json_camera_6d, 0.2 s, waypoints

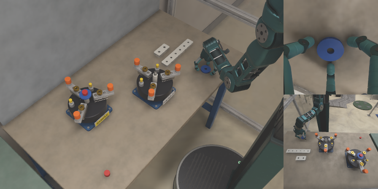R 358 -147 1627, -1 61 80, -40 73 -56, 72, tips 0 -44 152, 38 22 152, -38 22 152. Camera 1221, 1 -60 -80
{"arm": {"position": [0.358, -0.147, 1.627], "rotation": [0.918, 0.322, -0.232, -0.397, 0.728, -0.559], "gripper": 0.072, "thumb": [0.000, -0.044, 0.152], "index": [0.038, 0.022, 0.152], "middle": [-0.038, 0.022, 0.152]}}

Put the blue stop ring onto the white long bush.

{"arm": {"position": [0.358, -0.147, 1.627], "rotation": [0.918, 0.321, -0.233, -0.397, 0.729, -0.558], "gripper": 0.069, "thumb": [0.000, -0.042, 0.152], "index": [0.036, 0.021, 0.152], "middle": [-0.036, 0.021, 0.152]}}
